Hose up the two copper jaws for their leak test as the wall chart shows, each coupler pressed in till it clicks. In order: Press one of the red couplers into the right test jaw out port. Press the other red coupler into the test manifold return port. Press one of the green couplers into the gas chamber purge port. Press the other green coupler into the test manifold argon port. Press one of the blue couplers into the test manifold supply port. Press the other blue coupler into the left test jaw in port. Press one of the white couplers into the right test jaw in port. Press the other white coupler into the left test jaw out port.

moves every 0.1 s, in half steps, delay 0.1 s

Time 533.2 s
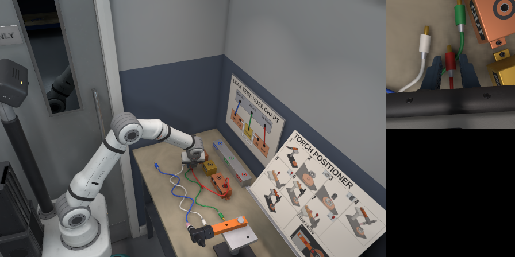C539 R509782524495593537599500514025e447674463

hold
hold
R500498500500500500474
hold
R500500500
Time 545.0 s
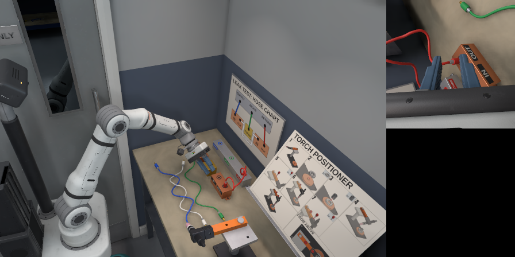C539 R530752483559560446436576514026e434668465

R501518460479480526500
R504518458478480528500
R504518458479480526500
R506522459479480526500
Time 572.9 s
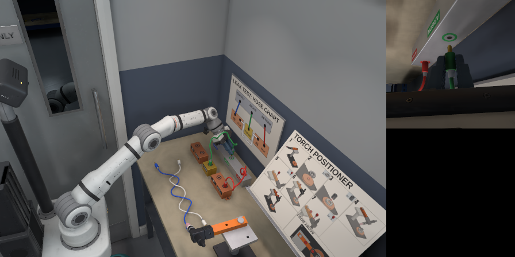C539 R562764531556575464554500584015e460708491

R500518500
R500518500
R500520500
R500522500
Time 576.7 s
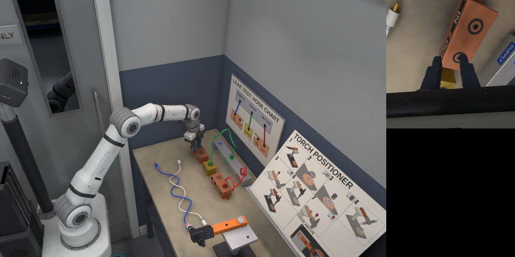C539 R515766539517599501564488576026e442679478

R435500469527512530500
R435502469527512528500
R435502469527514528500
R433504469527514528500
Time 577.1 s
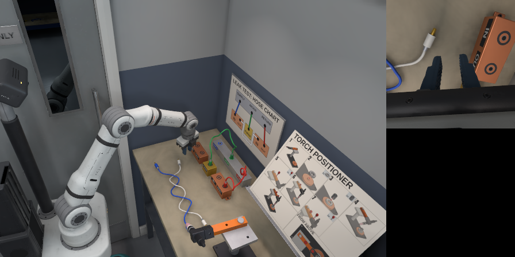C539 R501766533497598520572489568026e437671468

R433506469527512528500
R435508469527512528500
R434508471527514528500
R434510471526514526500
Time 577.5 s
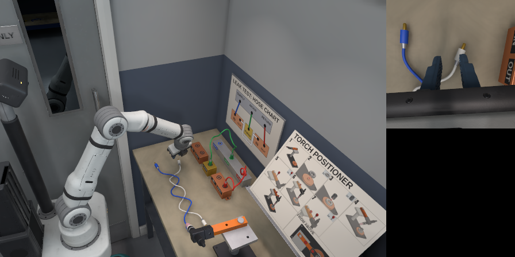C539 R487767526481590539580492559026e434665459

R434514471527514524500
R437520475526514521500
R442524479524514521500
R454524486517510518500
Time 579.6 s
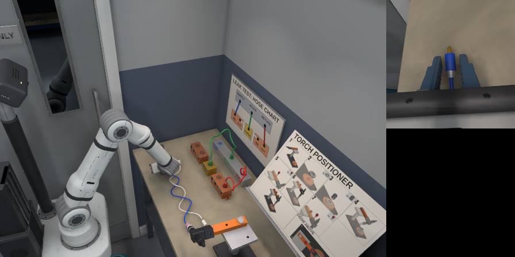C539 R464784525466567566589500546026e439668459

R498500499500500500474
hold
R500500500
hold
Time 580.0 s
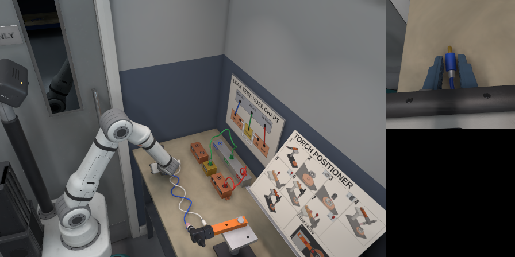C539 R464784525466567566589500546017e439668459

hold
hold
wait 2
R502484501503500499500
R501462503505500498500
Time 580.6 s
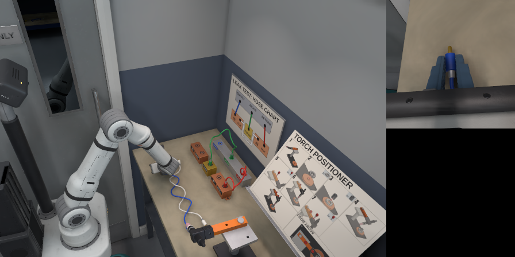C539 R464784525466567566589500546015e439668459

R504430506509500499500
R505404509510500502500
R509388510511500504500
R508384512513498505500
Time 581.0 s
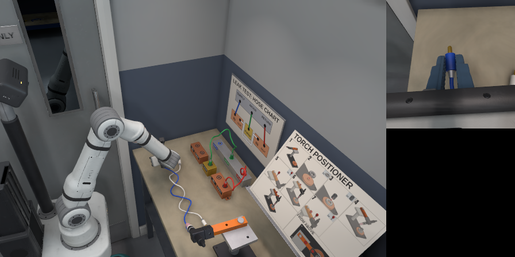C539 R465768526466563570589497546015e432663455

R510384513513500505500
R510384513512500507500
R508384512512500507500
R509384515510500506500
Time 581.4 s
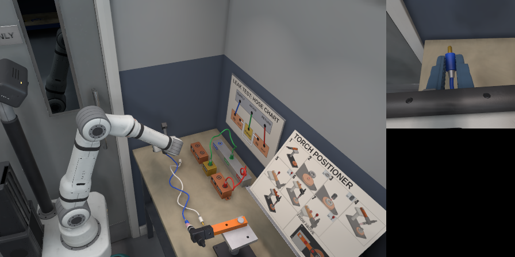C539 R467744529463556575589497546015e423658449

R509384515511500504500
R509384515511500504500
R509384515510500506500
R509384515510500506500
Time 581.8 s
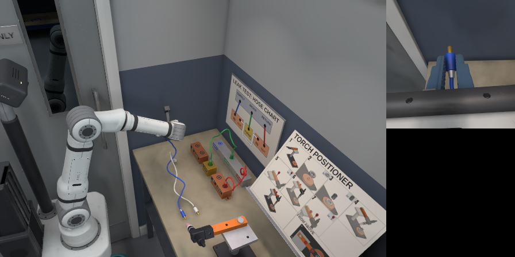C539 R468720532462549578589497545015e416656445

R510384513510500506500
R510384513510500506500
R510384513510500506500
R510384513510500508500
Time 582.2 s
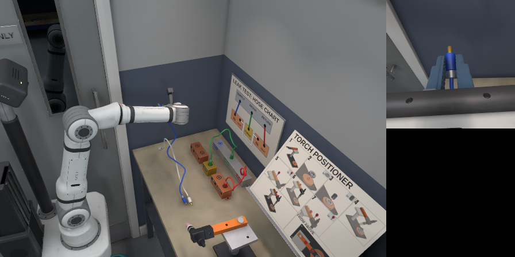C539 R470695534459542581589498545015e414655443

R510384513511500509500
R510386513512500507500
R510384513512500507500
R510386513512500507500
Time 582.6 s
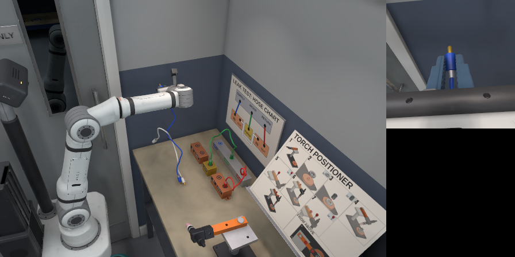C539 R472671537457534584589500545015e415655444

R509396510512500507500
R507410509513498505500
R504436506
R502462505506500502500
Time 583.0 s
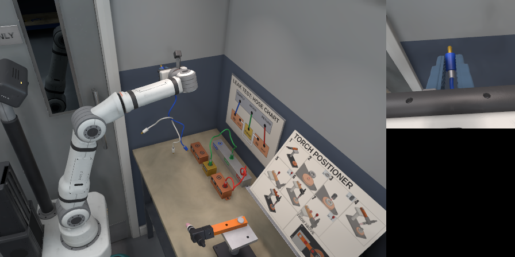C539 R474651539455525586589500546015e420657446

R501484503
R500494500
hold
hold
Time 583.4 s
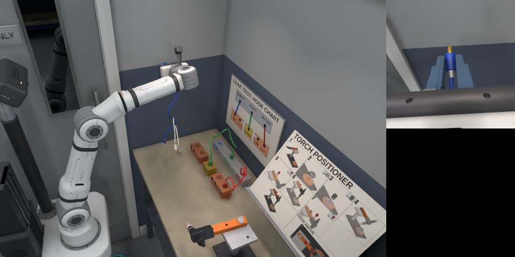C539 R474648540455523586589500546015e421658447

hold
hold
hold
hold
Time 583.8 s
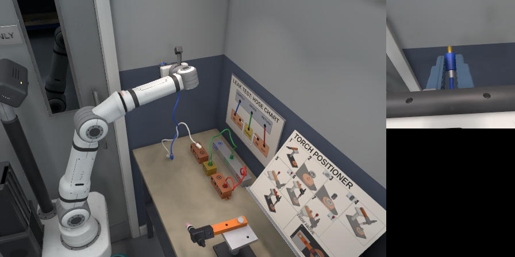C539 R474648540455523586589500546015e421657447

hold
hold
hold
hold
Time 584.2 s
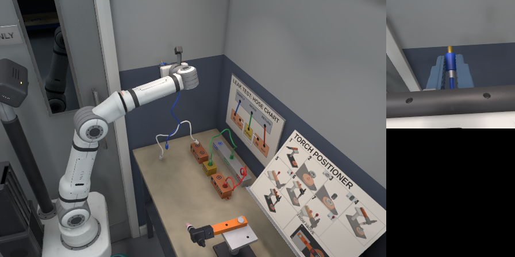C539 R474648540455523586589500546015e421657447

hold
hold
hold
hold
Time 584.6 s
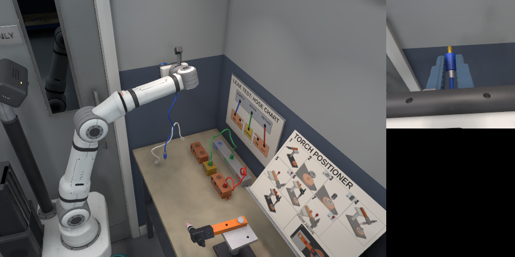C539 R474648540455523586589500546015e421657447

hold
hold
hold
hold
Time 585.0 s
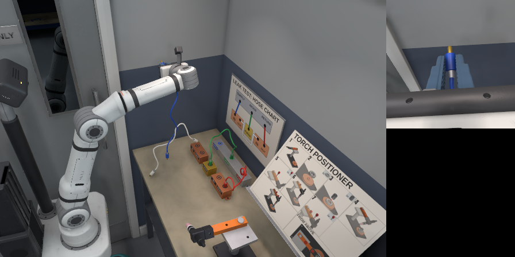C539 R474648540455523586589500546015e421657447

hold
hold
hold
hold
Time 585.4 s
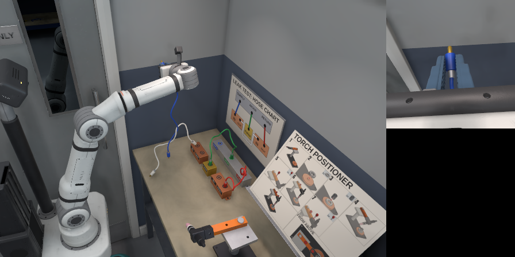C539 R474648540455523586589500546015e421657447

hold
hold
hold
hold
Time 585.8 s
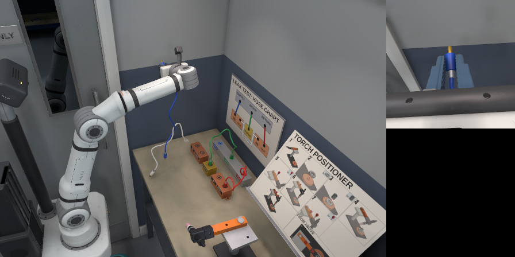C539 R474648540455523586589500546015e421657447

hold
hold
hold
hold
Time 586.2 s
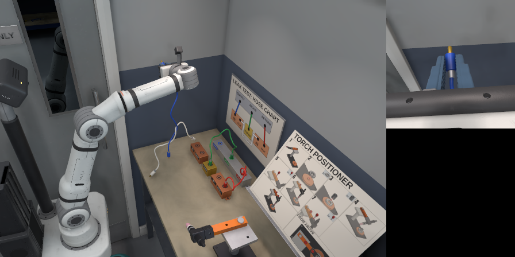C539 R474648540455523586589500546015e421657447

hold
hold
hold
hold
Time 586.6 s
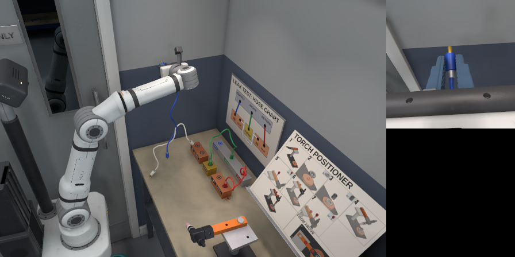C539 R474648540455523586589500546015e421657447

hold
hold
hold
hold
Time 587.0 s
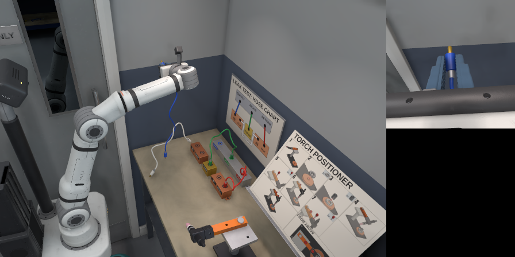C539 R474648540455523586589500546015e421657447

hold
hold
hold
hold
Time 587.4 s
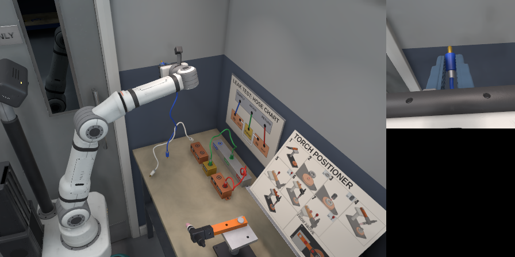C539 R474648540455523586589500546015e421657447

hold
hold
hold
hold
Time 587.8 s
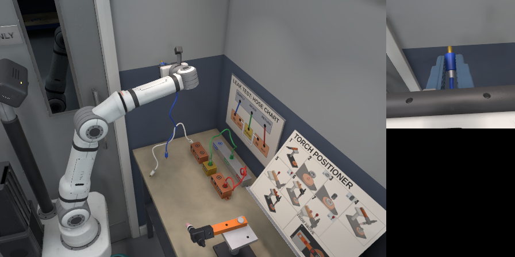C539 R474648540455523586589500546015e421657447

hold
hold
hold
hold
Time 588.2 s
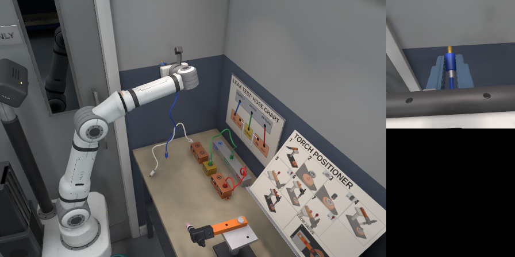C539 R474648540455523586589500546015e421657447

hold
R503498497500502500500
R507498492500508500500
R514500482501514498500
R521500476499520497500
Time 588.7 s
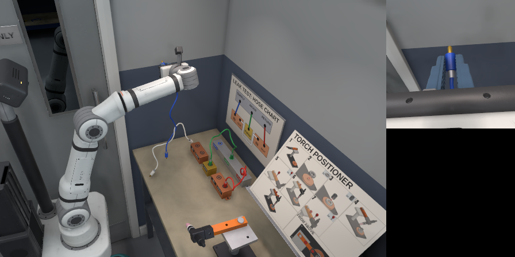C539 R475648539457523587590500544015e421657446

R530500469498528499500
R537500461500534500500
R537498457500538500500
R540498456500538500500
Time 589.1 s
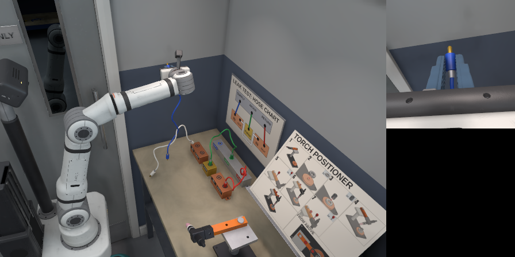C539 R481648533474523594596500527015e414655441

R541498456498538499500
R541500456498538499500
R540500456500540500500
R540500456500540500500
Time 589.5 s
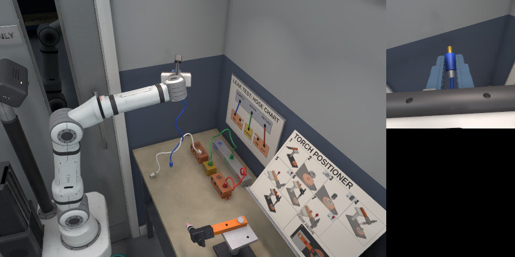C539 R490648524500524597600500500015e404653436

R541498456500540500500
R541498456498538499500
R541500456498538499500
R541500456500540500500
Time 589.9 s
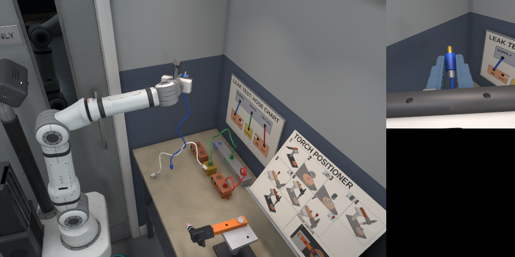C539 R498648515527523593596500472015e396652433

R541500456500540500500
R540500456500540500500
R539500457500538500500
R537498461500536500500
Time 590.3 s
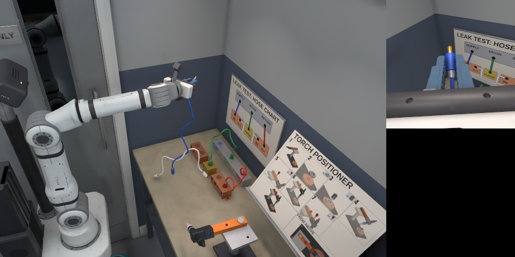C539 R507648506552523582584500446015e389652431

R531498467498530499500
R524498473498524499500
R516500481500516500500
R511500489500510500500
